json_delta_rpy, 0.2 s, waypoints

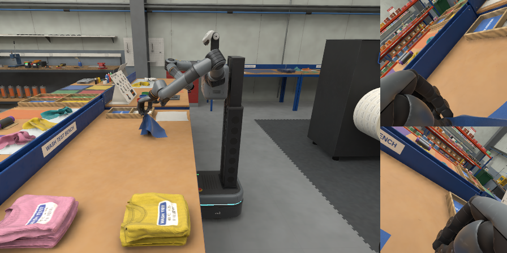R 421 134 172, 19 -8 -98, 92 -33 21, 0, tips 16 45 123, 24 52 125, 6 51 124, -13 52 121. L 522 337 172, 12 -6 -99, -89 44 -14, 0, tips 17 -45 120, 24 -58 124, 6 -55 123, -13 -53 121. Base. Camera 299 1761 606, -4 -94 -35, -100 4 1

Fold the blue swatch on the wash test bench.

{"right": {"position": {"x": 0.8, "y": 3.8, "z": 0.6}, "rotation": {"roll": 0.3, "pitch": 0.0, "yaw": -0.4}, "thumb": {"thumb_x": 4.0, "thumb_y": 21.6, "thumb_z": -10.0}, "index": {"index_x": -1.0, "index_y": -15.0, "index_z": -6.5}, "middle": {"middle_x": 0.0, "middle_y": -6.5, "middle_z": -3.5}, "ring": {"ring_x": 0.4, "ring_y": 0.1, "ring_z": 0.0}}, "left": {"position": {"x": 3.5, "y": 2.3, "z": 1.3}, "rotation": {"roll": 0.0, "pitch": -0.4, "yaw": -0.2}, "thumb": {"thumb_x": 4.1, "thumb_y": -22.5, "thumb_z": -12.0}, "index": {"index_x": -1.0, "index_y": 16.9, "index_z": -7.2}, "middle": {"middle_x": 0.0, "middle_y": 5.5, "middle_z": -2.4}, "ring": {"ring_x": -0.1, "ring_y": -0.4, "ring_z": 0.0}}}
